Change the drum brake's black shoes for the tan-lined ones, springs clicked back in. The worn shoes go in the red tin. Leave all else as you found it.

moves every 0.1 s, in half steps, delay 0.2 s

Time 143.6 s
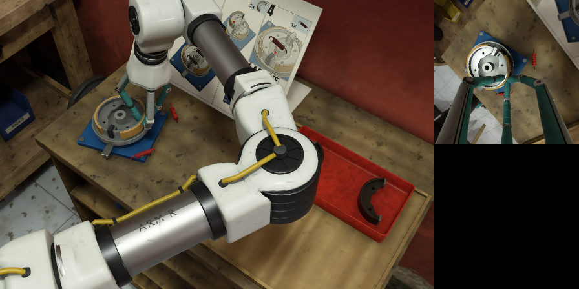C554 R459699412478597506593523470003t500489699i504504699m495504698e516628331

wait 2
Rt500497499i505500500m495501500
Rm492503503
hold
Rt500495500i506500500m492503502
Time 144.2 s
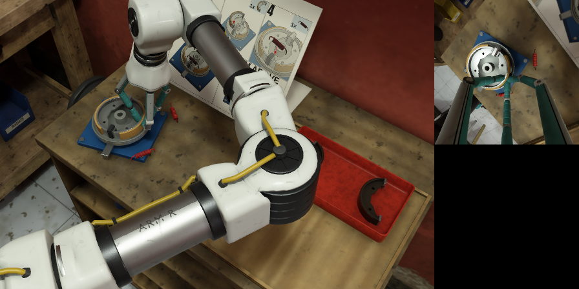C554 R459699412478597506593523470004t500489699i504505699m495505698e516628331

Rt500495501i506500500m492504502
R497498499t500498501i505501500m493504502
Rt500501501i505504501m493505502
Ri503503501m493505502
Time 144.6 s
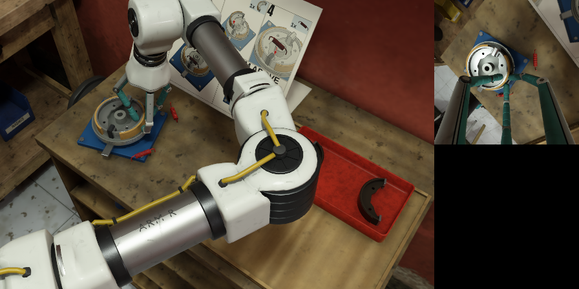C554 R459700412478597506593523470019t500483698i511505698m484509701e516628331

Rt500501500i501502501m493505502
Rt500502500i500501500m492504501
Rm492504501
Rt500503500m492504501
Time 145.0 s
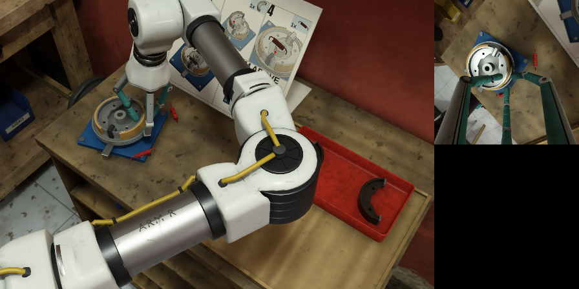C554 R459700412478597506593523470029t500483699i516508699m476514704e516628331

Rt500503499m492504501
Rm492504501
R497488499m487508500
R497466499t500499500m487508500
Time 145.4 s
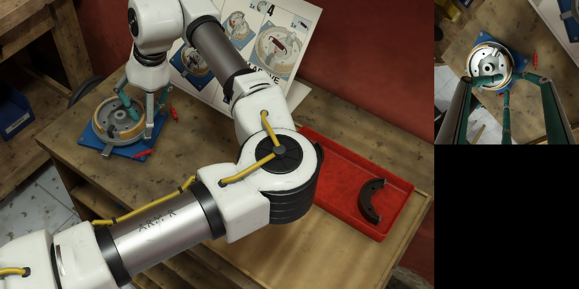C554 R459699412478597506592523470035t500485699i515509699m466519705e516628331

R499448494500512500500t500498500m487508499
R501442481502534504500t500497501m487508499
R502456467503558505500m488507498
R505472459505576509500t500498501m489506498e527486428
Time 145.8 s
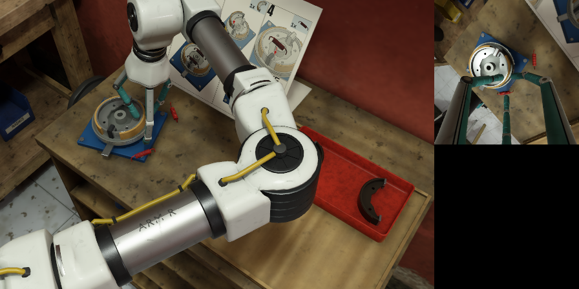C554 R459696412478597507592523469046t500485699i516509699m451528705e516627331

R504488454505584513500m490506497e528494418
R504496454504588516500m490506497
R504500452504588520500m491505497
R504500454504588523500
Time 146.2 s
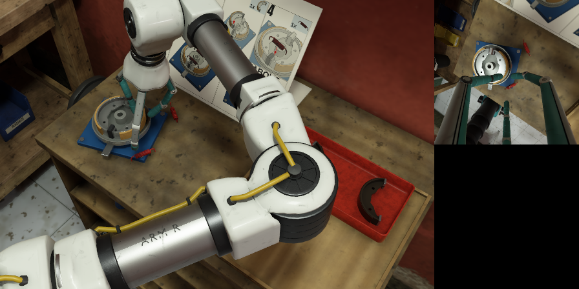C554 R460690407479596517573528437059t500483700i516509699m437536703e520624321

R504506454505586525500
R504514454504584528500
R503530460505572525500
R501548470502554520500e507522442
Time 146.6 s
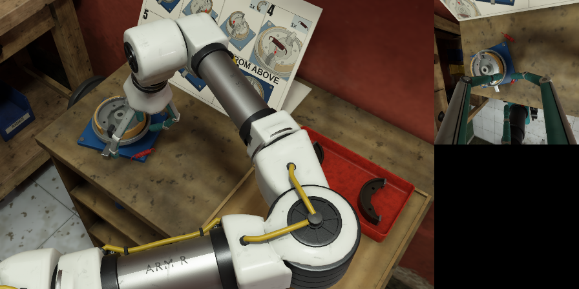C554 R461690400479593531529536412065t500483700i516509699m429541700e524625306

R499560482501534513500e503522464
R498560492499518507500
R498544496
R496524497
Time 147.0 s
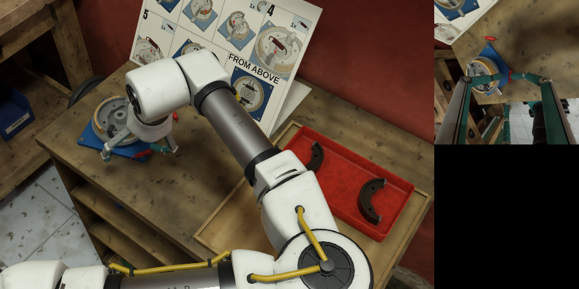C554 R462697395480590540493539408066t500483700i516509699m429541700e525629296

hold
hold
hold
R495506503502500499500
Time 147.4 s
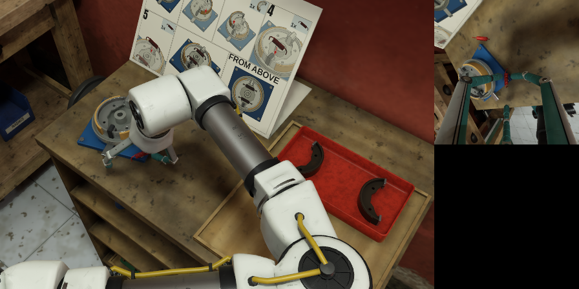C554 R462703395480589540489539409066t500483700i516509699m429541700e526631295

R493514504
R489520506
R489520506502500499500
R492518507
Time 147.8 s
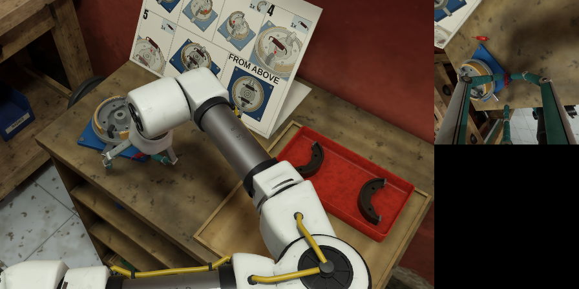C554 R462705396481589541489540409066t500483700i516509699m429541700e526631296

R492516507
R496510505
hold
hold
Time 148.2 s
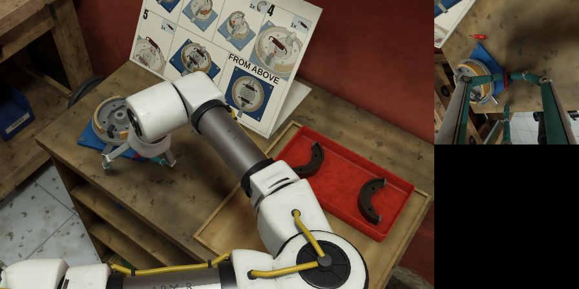C554 R461708397481589542489540409066t500483700i516509699m429541700e525633298

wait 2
Rt500507500i494497500
hold
Rt500505500i495497500
Rt500502500i497498500
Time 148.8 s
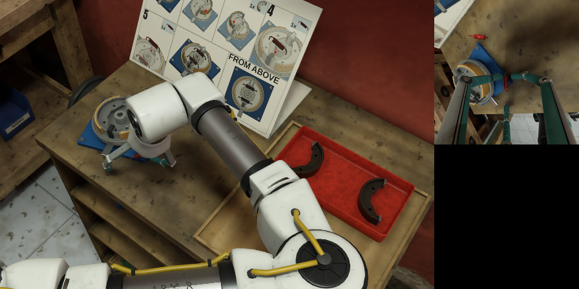C554 R461708397481589542489540409064t500484700i515508699m429541700e525633298

Rt500502499i496497500
Rt500503499i495495500
Rt500504498i494494499
Rt500504498i494494497
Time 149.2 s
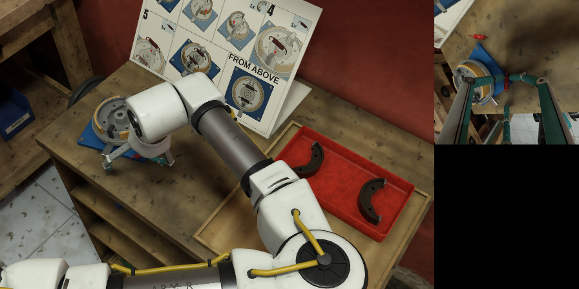C554 R461708397481589542489540409058t500488700i511507700m429541700e525633298

Rt500505498
Ri497494497
hold
hold
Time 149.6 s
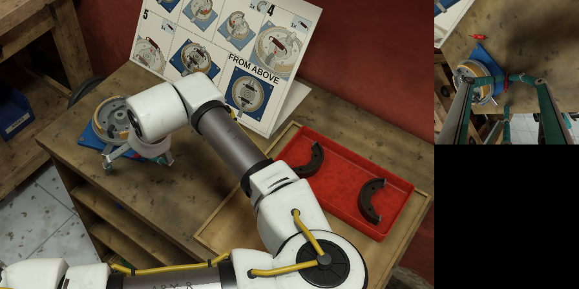C554 R461708397481589542489540409057t500489699i509506700m429541700e525633298

R497478499
R497452499
R495420503500502500500
R493404508497506499500e498460508
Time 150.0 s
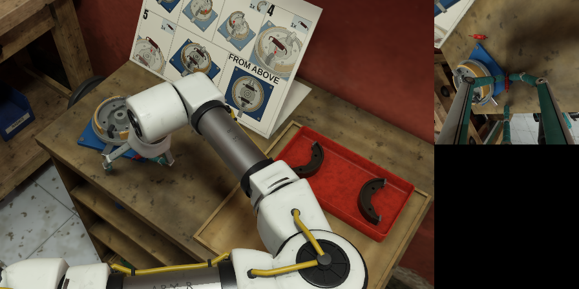C554 R461708397481589542489540409057t500489699i511506700m429541700e525633298

R486414524493518499500
R479440537489528497500
R470468546487536498500
R471484550486540496500
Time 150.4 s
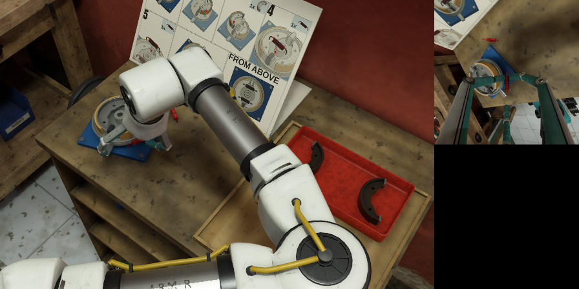C554 R460694398483589541486539409057t500489699i511506700m429541700e525627300

R469492551488540495500
R469496551490540494500
R468498550493542495500
R468498550493542495500
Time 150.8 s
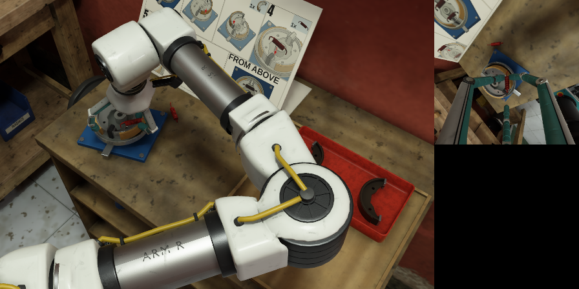C554 R457691406492593537467533411057t500489699i511506700m429541700e521621316

R470498549494542494500e455470584
R470498549494540494500e453474581
R474506544496536493500
R476516536497530495500
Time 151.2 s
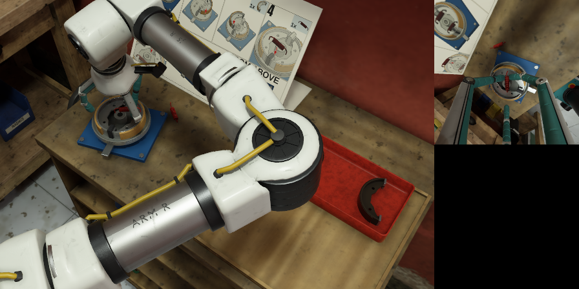C554 R452691415503594533447530420057t500489699i511506700m429541700e514617332

R485526522498520496500
R492530511
R496522502
hold
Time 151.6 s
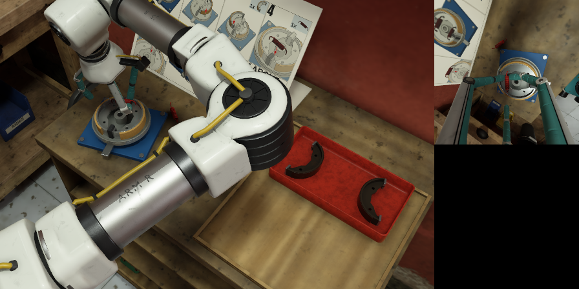C554 R449694421512595529434530430057t500489699i511506700m429541700e508615343

hold
R497500499
hold
hold
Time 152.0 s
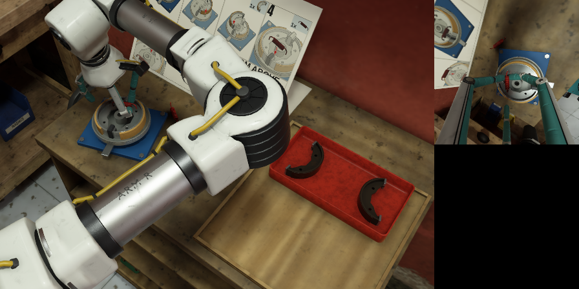C554 R449697421513595529434530431057t500489699i511506700m429541700e507616344

hold
R497498499501502502500
R499498498503506505500
R501498497503512510500
R501498497504514511500
R499498498503514510500
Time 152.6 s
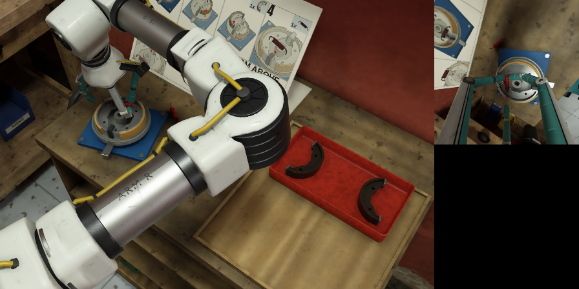C554 R449697422512595529432529432057t500489699i511506700m429541700e508617344

R497498499502510508500
hold
hold
hold
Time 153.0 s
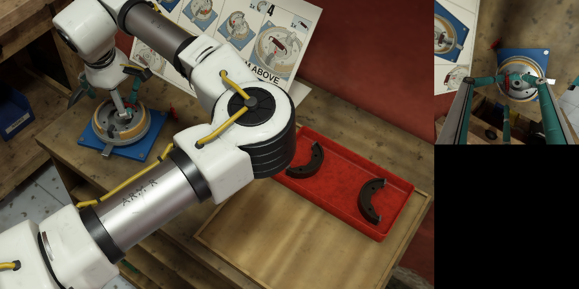C554 R449697421509595530426526438057t500489699i511506700m429541700e509618341

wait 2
R499500498500502500500
R499502498502504499500
R497504499
R497504499
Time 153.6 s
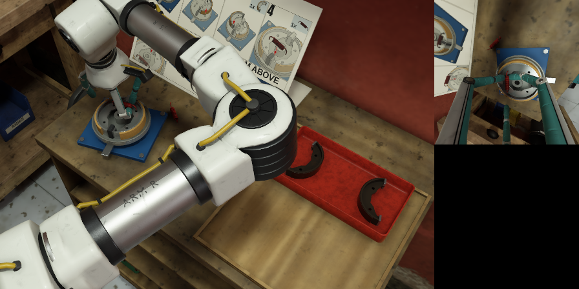C554 R449697421508595530425525439057t500489699i511506700m429541700e510618341

R497504499
hold
hold
hold
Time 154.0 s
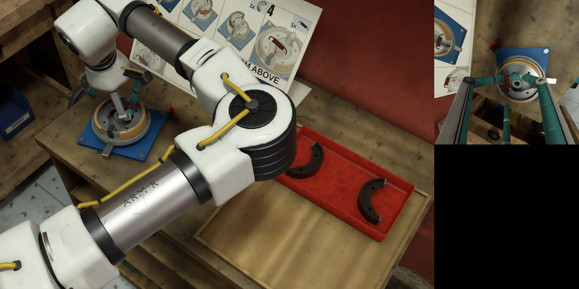C554 R450698421509595531424526440057t500489699i511506700m429541700e510619341

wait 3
Rt500496500i507504500
Rt500494500
Rt500492500i506504499
Rt500498500i502501500
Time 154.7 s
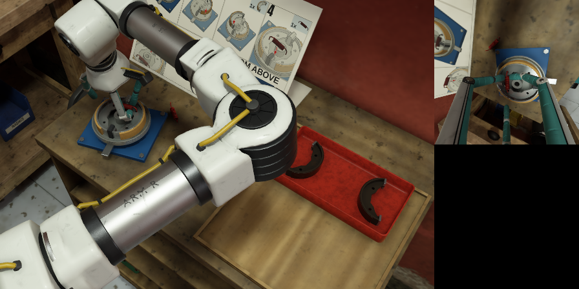C554 R450698421509595531424526440060t500488699i513507700m429541700e510619341

Ri499500500
Rt500503500i498499500
hold
Rt500501501
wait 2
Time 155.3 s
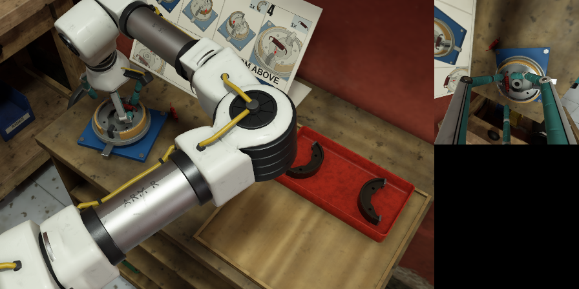C554 R450698421509595531424526440064t500485699i516509700m429541700e510619341

Rt500499500
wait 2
R497482499
R496468500
R491464505504498495500
R485474510511498492500
R479486516517496489500
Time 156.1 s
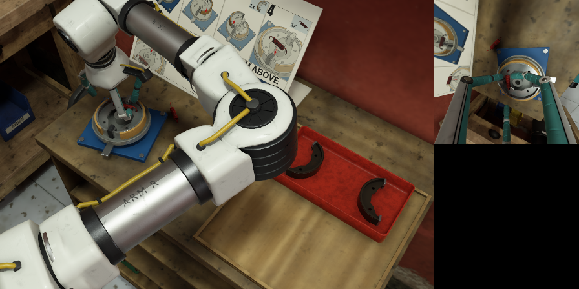C554 R450695422509595531424526441065t500484700i516509700m429541700e510618341

R478494519520496487500
R481502515515496490500
R487506509510498492500e495496507
R493510504e497498504
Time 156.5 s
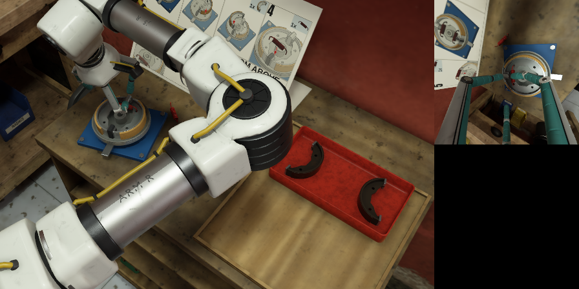C554 R447693425514591539427536442065t500484700i516509700m429541700e508615343

R496510500504500498500
hold
Ri501502501
Ri501504502
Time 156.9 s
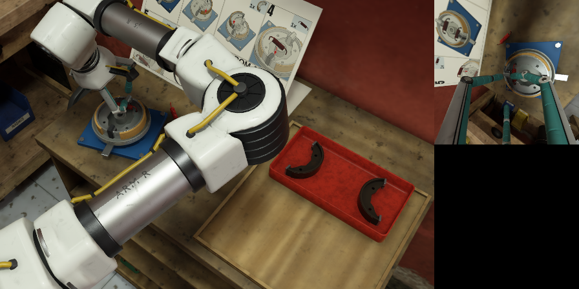C554 R446694426516589542428540443064t500484700i515507699m429541700e507615344

Ri502505502
Ri503506503
Ri503507503
Ri504508503
Ri504509502
R500492500499496498500i505510502
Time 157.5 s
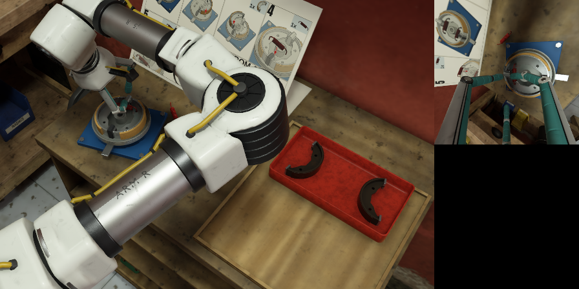C554 R446694426516589543428540443063t500484700i514508700m429541700e507614344

R503472501495490496500i506511501
R512460500492474489500
R521458500485454481500i503502499
R530470501480434472500i497493499
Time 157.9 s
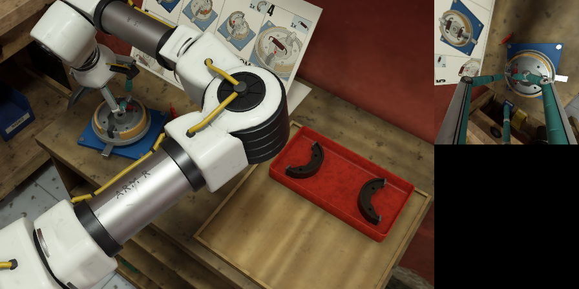C554 R447692426516589542431540440069t500484700i518517701m429541700e507614344

R537482505475420466500i496492499
R541492505472412465500i496493500
R542496506470410466500i498497500e502492495
R542498506471408468500
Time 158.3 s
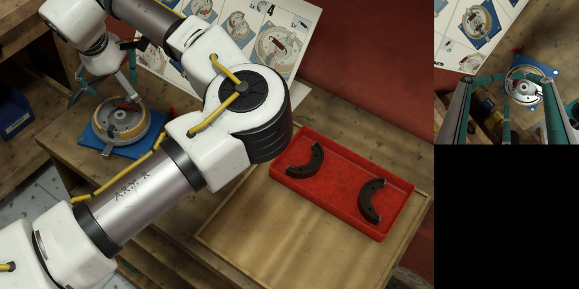C554 R452688426515592537465540415066t500484700i517511700m429541700e507611342

R542498506470408471500
R541498505469406473500
R542498506470406475500
R541496505470406478500
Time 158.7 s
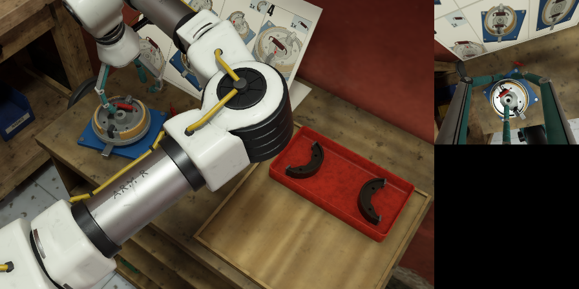C554 R460688427514595528520525405065t500484700i516509700m429541700e507610342

R541496505471406480500
R543498504469404481500
R543502504468404483500
R540512506470410487500e496508509
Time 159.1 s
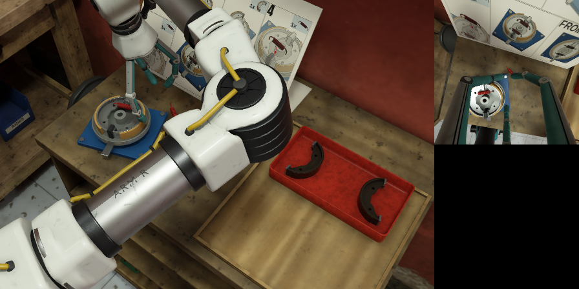C554 R467688427513597519568505427065t500484700i516509700m429541700e507611343

R534528504474422489500
R524542503480442493500
R512556500488464495500
R503560501
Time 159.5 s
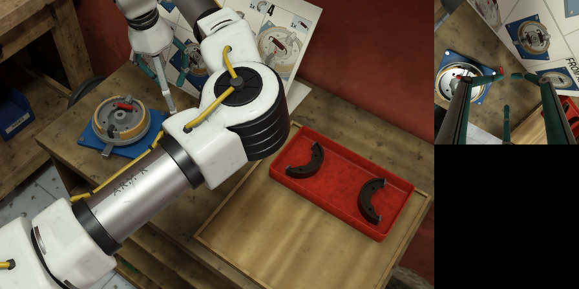C554 R474691427514599509595490470065t500484700i516509700m429541700e506612344

R497558499
R497542499
R497526499
hold
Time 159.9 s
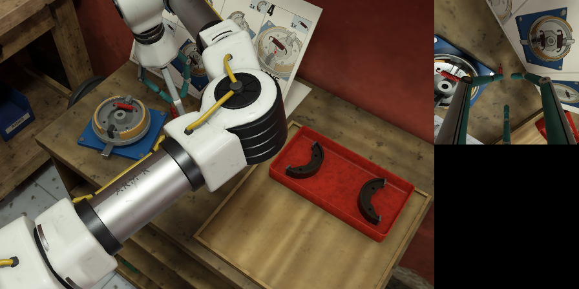C554 R476701427514599507597487481065t500484700i516509700m429541700e506617346

hold
R497498499
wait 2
R501506497
R504514498
R504520498
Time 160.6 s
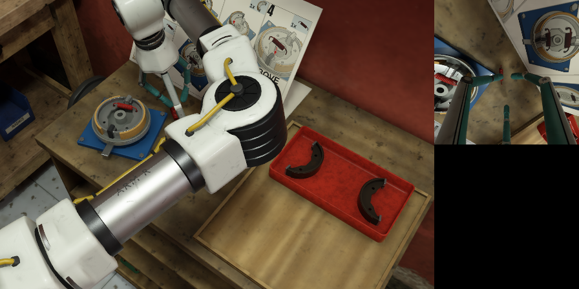C554 R476703427514599507597487481065t500484700i516509700m429541700e506618346

R502518499
R499514498
R499510498
hold
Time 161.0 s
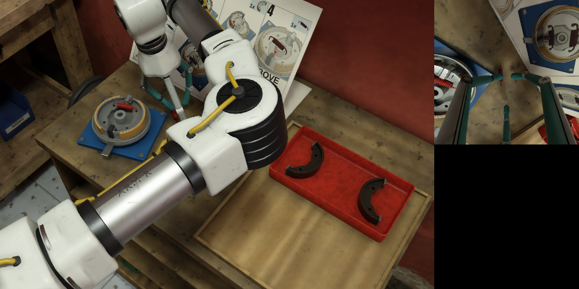C554 R477706427514599507597487481065t500484700i516509700m429541700e506620346

hold
hold
hold
Rt500499501
hold
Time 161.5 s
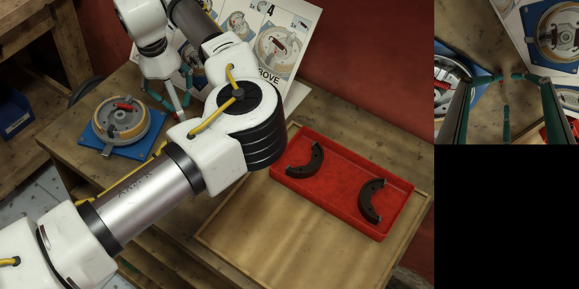C554 R477707427514599507597488480064t500485699i516509700m429541700e507621346

Rt500498501
Rt500498501
hold
Rt500497501
hold
R500500500
hold
R503500501
R505500502t500498500
R509500504t500499500
R509500504
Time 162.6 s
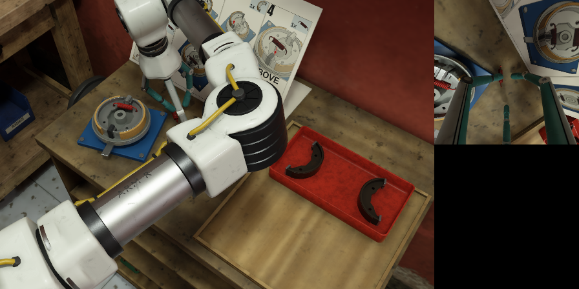C554 R477707427514599507597488481065t500484700i516509700m429541700e507621346

R509498504t500500501
R509498504
R509500504t500500501
R508500502t500500499
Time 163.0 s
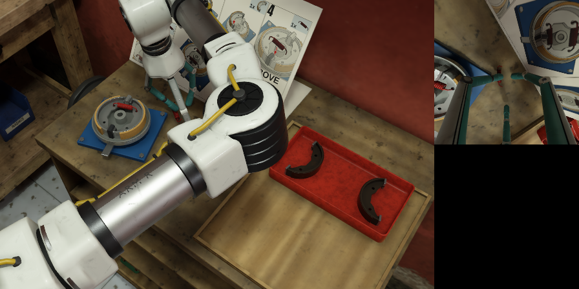C554 R479707428514599507597488481065t500484699i516509700m429541700e507621346

R508498502
R506498503
R505498502
hold
